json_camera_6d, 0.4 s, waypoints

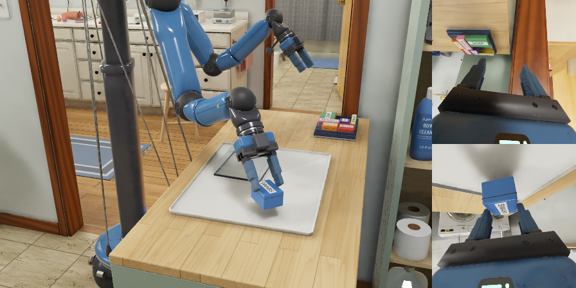R 124 95 1111, 27 92 -28, 92 -17 35, 52. L 347 -302 1779, 55 83 -3, 55 -34 77, 70. Base. Camera 611, -2 -92 -39
{"right": {"position": [0.124, 0.095, 1.111], "rotation": [-0.269, 0.357, 0.894, 0.923, -0.168, 0.345], "gripper": 0.052}, "left": {"position": [0.347, -0.302, 1.779], "rotation": [-0.628, 0.440, 0.642, 0.547, -0.337, 0.766], "gripper": 0.070}, "base": [0.000, 0.000, 0.000]}

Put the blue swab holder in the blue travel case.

{"right": {"position": [0.167, 0.045, 1.164], "rotation": [-0.440, 0.400, 0.804, 0.790, -0.253, 0.558], "gripper": 0.035}, "left": {"position": [0.347, -0.302, 1.780], "rotation": [-0.628, 0.440, 0.642, 0.547, -0.336, 0.766], "gripper": 0.070}, "base": [0.000, 0.000, 0.000]}
